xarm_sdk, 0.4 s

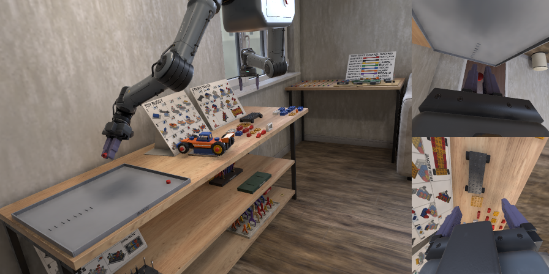R 358 -522 983, 0 0 -100, -94 -34 0, 94. L 351 554 920, -15 69 -71, -98 -21 0, 17. Base. Camera -571 1116 1250, 60 -74 -29, -79 -60 -11
right.set_servo_cartesian([358.1, -522.5, 983.2, -180.0, 0.1, -70.0])
right.set_gripper_position(850)
left.set_servo_cartesian([351.1, 554.3, 919.7, 180.0, 44.9, -77.9])
left.set_gripper_position(151)
base.move(0.0, 0.0, 0.0)

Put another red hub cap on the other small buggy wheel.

right.set_servo_cartesian([358.8, -523.5, 983.9, -180.0, 0.1, -70.0])
left.set_servo_cartesian([351.7, 553.1, 919.5, 180.0, 44.9, -77.9])
left.set_gripper_position(70)
base.move(-0.5, -111.3, 0.2)
